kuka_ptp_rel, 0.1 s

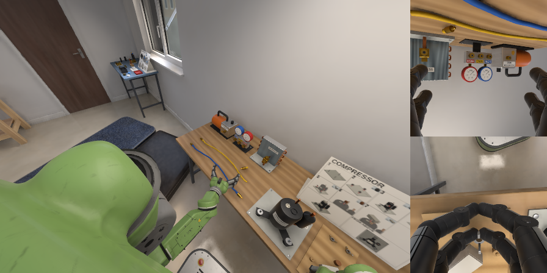R joints 20 -33 43 95 132 131 39, 342 -294 44, 0 0 -100, 30 95 0, 0, tips 18 -5 145, 18 6 146, -18 7 146, -18 -7 146. L joints -8 -39 24 102 -42 -27 -31, 503 214 123, 93 17 -31, -18 98 -1, 126, tips 18 71 147, 18 -71 147, -18 -71 147, -18 71 146. Torso joints 776. Base. Camera 96 50 821, 57 44 -69, 61 -79 0

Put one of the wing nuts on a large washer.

R: PTP_REL {A1 -4.47, A2 0.34, A3 2.04, A4 -1.01, A5 -1.71, A6 2.35, A7 0.64}
R: GRIP(0.4)
L: PTP_REL {A1 -0.03, A2 0.38, A3 -0.71, A4 0.59, A5 0.46, A6 -0.23, A7 -0.38}
L: GRIP(125.4)
